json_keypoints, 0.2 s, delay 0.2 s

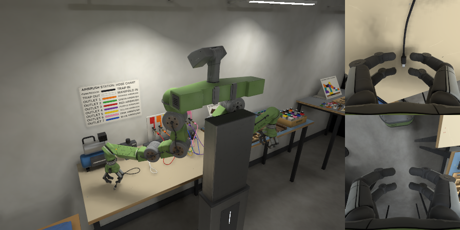R 17 -511 195, 0 0 -100, 100 -8 0, 25, tips 18 -21 131, 18 21 130, -18 21 131, -18 -21 131. L 392 507 41, 0 0 -100, -53 -85 0, 26, tips 19 21 130, 18 -21 130, -18 -21 130, -18 20 130. Base. Camera -776 668 982, 81 -43 -39, -48 -88 -3
{"right": {"points": [16.7, -511.2, 315.0, -6.0, -509.3, 195.0, 39.1, -512.8, 194.9], "thumb": [18.3, -20.6, 130.7], "index": [18.4, 20.7, 130.4], "middle": [-18.4, 20.9, 130.8], "ring": [-18.4, -20.7, 130.7]}, "left": {"points": [392.3, 506.8, 161.4, 379.8, 487.2, 41.5, 403.8, 526.0, 41.3], "thumb": [18.6, 21.0, 130.3], "index": [18.4, -20.7, 130.2], "middle": [-18.4, -20.6, 130.4], "ring": [-18.4, 20.5, 130.4]}, "base": [0.0, 0.0, 0.000]}

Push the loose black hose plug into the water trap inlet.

{"right": {"points": [16.7, -511.1, 315.0, -5.9, -509.2, 195.1, 39.1, -512.7, 195.0], "thumb": [18.4, -20.9, 130.5], "index": [18.4, 21.4, 130.3], "middle": [-18.4, 20.9, 130.9], "ring": [-18.4, -21.3, 130.3]}, "left": {"points": [392.3, 504.5, 147.3, 381.1, 484.5, 27.3, 404.4, 524.0, 27.3], "thumb": [18.4, 21.5, 130.1], "index": [18.4, -21.2, 130.4], "middle": [-18.4, -21.4, 130.6], "ring": [-18.4, 20.6, 130.3]}, "base": [0.1, 0.0, 0.000]}
